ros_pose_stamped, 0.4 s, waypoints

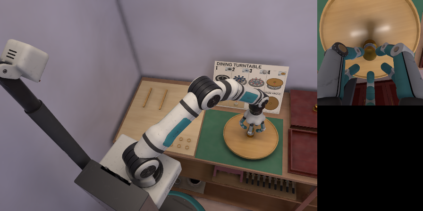R 615 -280 139, 0 0 -100, -75 -66 0, 49, tips 0 -33 146, 31 -12 146, 20 26 146, -18 27 145, -32 -8 145. Base. Camera -185 -410 1352, 45 44 -78, 52 -84 -17
pose: {position: {x: 0.6153, y: -0.2799, z: 0.1390}, orientation: {x: -0.910, y: 0.414, z: 0.001, w: 0.000}}
gripper: {position: 0.0490}
thumb: {thumb_x: 0.0000, thumb_y: -0.0327, thumb_z: 0.1458}
index: {index_x: 0.0310, index_y: -0.0115, index_z: 0.1458}
middle: {middle_x: 0.0201, middle_y: 0.0255, middle_z: 0.1456}
ring: {ring_x: -0.0181, ring_y: 0.0268, ring_z: 0.1450}
little: {little_x: -0.0319, little_y: -0.0083, little_z: 0.1453}
base: {forward: 0.0000, left: 0.0000, turn_left: 0.000}

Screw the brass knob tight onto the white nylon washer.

pose: {position: {x: 0.5647, y: -0.2927, z: 0.2145}, orientation: {x: -0.910, y: 0.414, z: 0.002, w: 0.001}}
gripper: {position: 0.0524}
thumb: {thumb_x: 0.0000, thumb_y: -0.0339, thumb_z: 0.1456}
index: {index_x: 0.0328, index_y: -0.0116, index_z: 0.1464}
middle: {middle_x: 0.0201, middle_y: 0.0274, middle_z: 0.1462}
ring: {ring_x: -0.0198, ring_y: 0.0278, ring_z: 0.1464}
little: {little_x: -0.0328, little_y: -0.0093, little_z: 0.1459}
base: {forward: -0.0001, left: -0.0001, turn_left: 0.000}
